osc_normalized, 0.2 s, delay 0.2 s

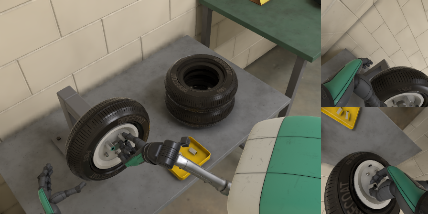R 578 -74 305, 99 -16 -1, 5 31 -95, 12, tips 15 34 125, 24 59 126, 6 62 126, -10 40 66, -21 39 60. L 646 126 275, 19 -98 -1, -98 -19 1, 96, tips 15 21 118, 21 -115 119, 4 -115 120, -13 -116 117, -28 -113 96. Base. Camera 25 358 1208, 45 -50 -74, -77 -64 -4

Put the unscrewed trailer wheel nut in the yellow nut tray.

[-0.001, -0.001, 0.001, -0.688, 0.095, -0.003, 1.00, -0.005, 0.014, -0.005, 0.000, 0.000, 0.000, 0.000, 0.000, 0.000, 0.000, 0.000, -0.014, 0.000, 0.000, -0.011, 0.000, 0.000, 0.000, 0.000, 0.000, 0.000, -1.00, 0.000, 0.000, 0.000, 0.000, 0.000, 0.000, 0.000, 0.000, 0.000, 0.000, 0.000, 0.000, 0.000, 0.000, 0.000, 0.000, 0.000, 0.000]
